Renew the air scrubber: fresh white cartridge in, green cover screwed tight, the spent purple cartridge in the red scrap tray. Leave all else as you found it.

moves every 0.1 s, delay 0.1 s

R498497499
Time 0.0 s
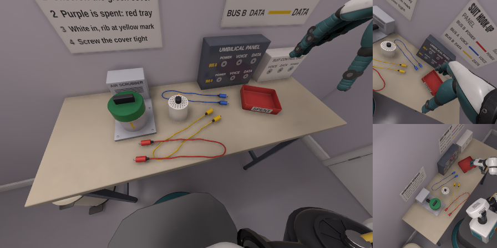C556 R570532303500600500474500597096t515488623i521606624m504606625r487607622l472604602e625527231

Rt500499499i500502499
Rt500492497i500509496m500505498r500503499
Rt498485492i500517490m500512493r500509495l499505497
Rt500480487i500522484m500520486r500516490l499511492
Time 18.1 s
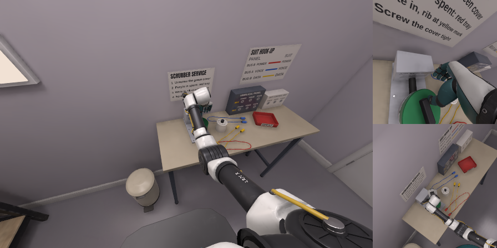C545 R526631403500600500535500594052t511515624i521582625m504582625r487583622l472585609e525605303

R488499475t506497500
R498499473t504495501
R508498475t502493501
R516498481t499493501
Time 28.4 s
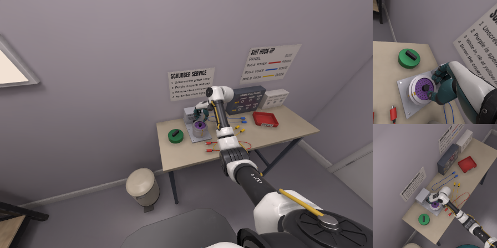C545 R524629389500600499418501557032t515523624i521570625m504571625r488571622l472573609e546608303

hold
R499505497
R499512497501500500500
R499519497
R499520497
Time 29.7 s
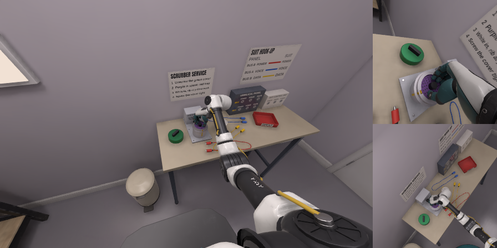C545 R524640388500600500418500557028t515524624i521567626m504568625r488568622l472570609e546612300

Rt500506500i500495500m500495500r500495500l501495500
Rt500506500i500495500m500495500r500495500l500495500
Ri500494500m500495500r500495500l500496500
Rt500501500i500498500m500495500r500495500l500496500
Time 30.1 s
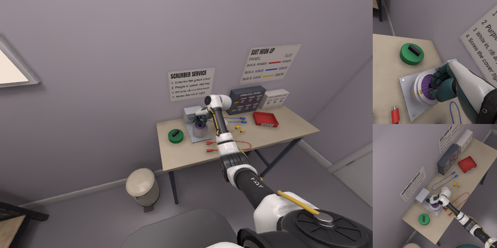C545 R524640388501600500418500557018t515530625i521562626m504563625r488563622l473565609e546612300

Rt500504499i499497499m501499499r500494500l500494500
Rt501511497i499495498m501498499
Rt501516495i499492497m501497498
hold
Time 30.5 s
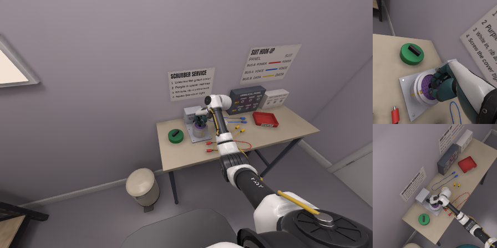C545 R524640388501600500418500557015t515531625i521561626m504561625r488556622l472558609e546612300

Rt501515495m500495498r500499500
Ri500491497
hold
Rt501515496
hold
R499495499t501516495
R499489499
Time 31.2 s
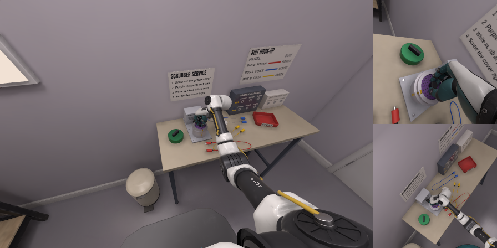C545 R524640388500600500418500557014t515532624i522561625m504561625r488555622l472557609e546612300

R499479499
R499468498
R499459498
R499453498
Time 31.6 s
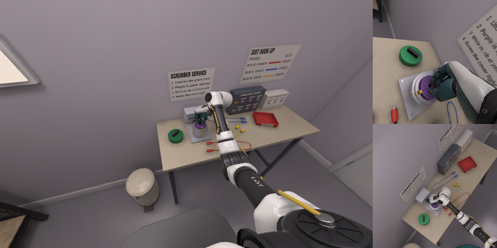C545 R524634388501600500418500557013t515532624i522561625m504562626r488555622l472557609e546610301

R499454499
R499461499
R499469499
R499479498
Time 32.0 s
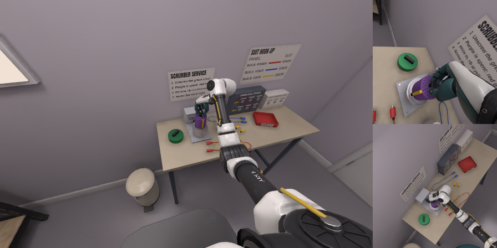C545 R524617388501600501418500557013t515532624i522561625m504562626r488555622l472557609e546605305

R499487498
hold
hold
hold
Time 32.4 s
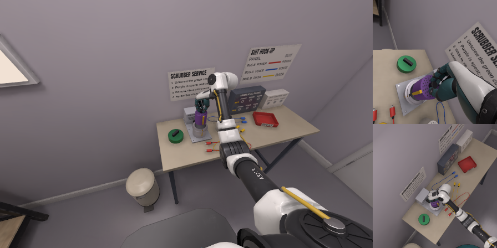C545 R523612388501600500418500557013t515532624i522561625m504562626r488555622l472557609e545602307

hold
B500496501
Rt502515495m500493497 B499487503
R501497499500500501500 B499477505
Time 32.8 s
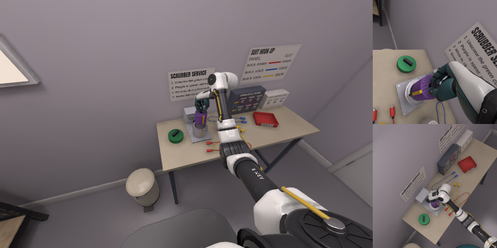C545 R524612388501600500418500557013t515532624i522561625m504562626r488555622l472557609e546602307

B499469506
B499462508
B498455509
R500498499 B498451510
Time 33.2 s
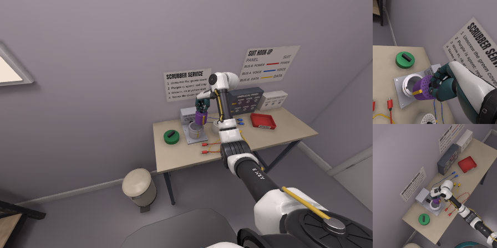C545 R524612388500600500418500557013t515532624i522561625m503561625r488555622l472557609e549602308

B498449511
B499449511
B499451510
B499454509
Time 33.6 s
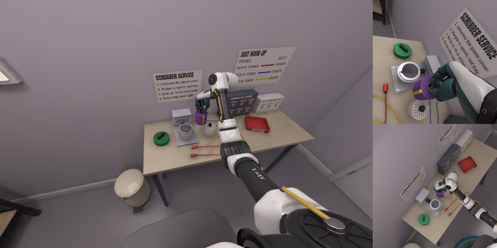C545 R524612388500600500418500557013t515532624i522561625m503561625r488555622l472557609e546602307

B498459509
B498466508
B499473506
B500482503
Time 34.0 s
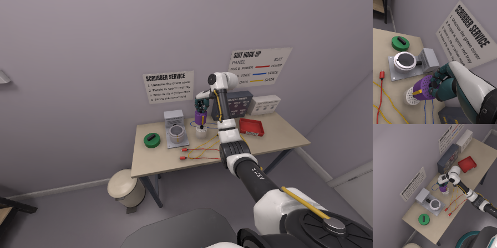C545 R523612388499600500418500557013t515532624i522561625m503561625r488555622l472557609e544602307

B500492501
hold
hold
hold
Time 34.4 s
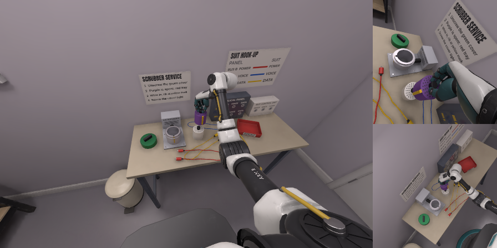C545 R522612388500600500418500557013t515532624i522561625m503561625r488555622l472557609e544602307

hold
hold
hold
hold
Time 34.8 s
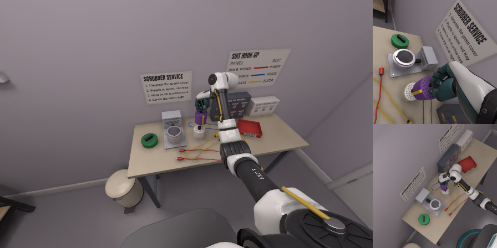C545 R524612388500600500418500557013t515532624i522561625m503561625r488555622l472557609e546602307

hold
hold
hold
R506497499500502500500
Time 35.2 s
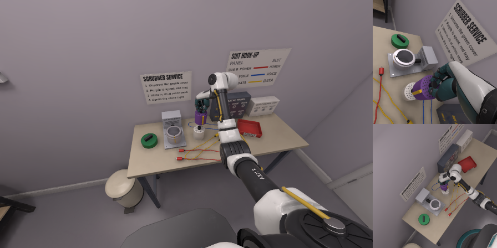C545 R523612388500600500418500557013t515532624i522561625m503561625r488555622l472557609e546602307

R514497501500506500500
R528498502500512500500
R540498504500517500500
R552497505500521500500
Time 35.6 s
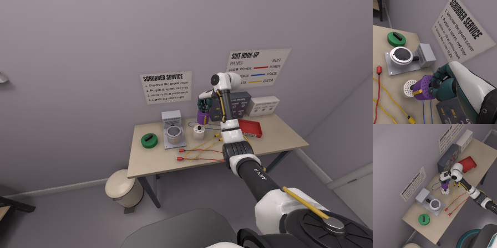C545 R527612388500600500421500561013t515532624i522561625m503561625r488555622l472557609e550603306

R558497507500524500500
R562497507500525499500
R562497507501525499500t500514496i498490497m501493497
R562497507501526499500
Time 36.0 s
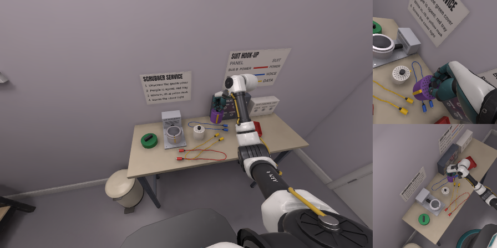C545 R551612392499600500446500584013t516532624i522561625m503561625r488555622l472557609e563603303

R561497507500526500500
R562497507500526500500
R562497507500525499500
R562497506500526499500
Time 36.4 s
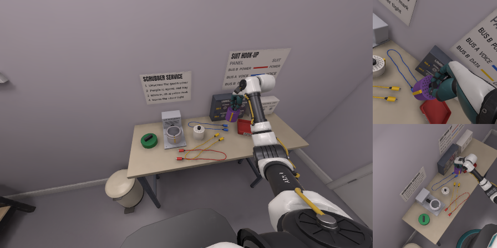C545 R576612395499600500479500598013t515532625i521560626m504561625r488555622l472557609e575600301

R560497506500525499500
R556499506501524499500
R550504505501521499500
R537515504500516499500
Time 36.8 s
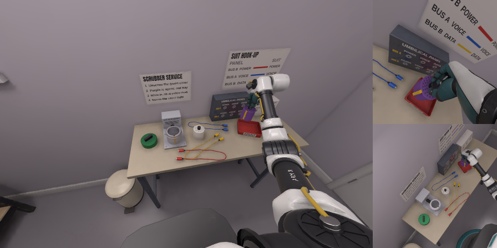C545 R601613398499600500514500599013t515532625i521560626m504561625r488555622l472557609e580594302

R524526502500510499500
R510531500500505499500
R503529498
R499520498
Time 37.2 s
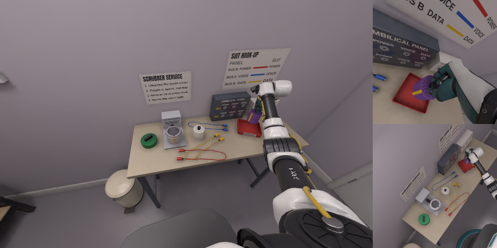C545 R612622399499600499530501595013t515532625i521560626m504561625r488555622l472557609e580593302

R498511498
R498503499
hold
hold
